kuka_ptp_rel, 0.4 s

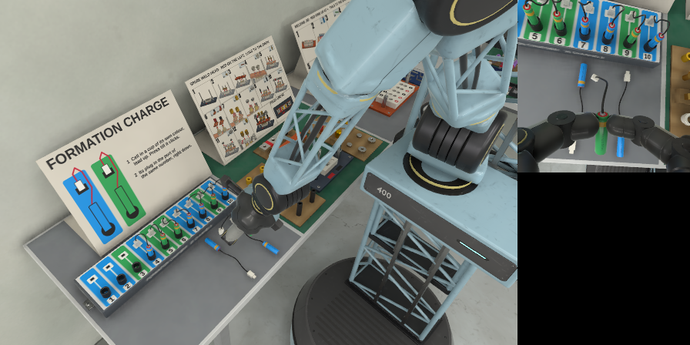R joints -7 35 -34 144 74 -9 72, 399 -290 138, -3 -49 -87, -97 -19 14, 6, tips 0 -17 158, 30 110 169, 0 13 160, -30 104 173. Torso joints 579. Base. Camera 779 184 915, -48 -52 -70, -74 67 1

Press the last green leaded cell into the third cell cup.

PTP_REL {A1 -5.47, A2 3.12, A3 1.45, A4 -1.53, A5 0.76, A6 -11.88, A7 3.66}
GRIP(0.0)
